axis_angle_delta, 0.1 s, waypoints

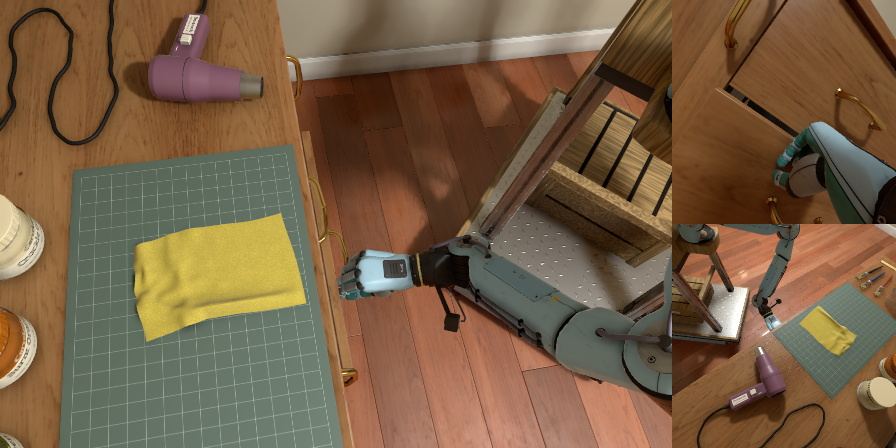R 705 -388 513, 37 -45 -82, 50 -65 58, 0, tips 15 35 124, 16 54 124, 6 43 73, -10 40 66, -21 39 60. Camera 973 -278 1425, -37 -21 -90, -57 82 5

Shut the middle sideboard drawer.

position: 2.2 -3.2 0.2; rotation: -0.50 -0.32 0.80 7.7; gripper: 0.5; thumb: 0.0 -0.1 0.0; index: -0.3 1.3 0.3; middle: 0.0 0.1 0.1; ring: 0.0 0.0 0.0; little: 0.0 0.0 0.0
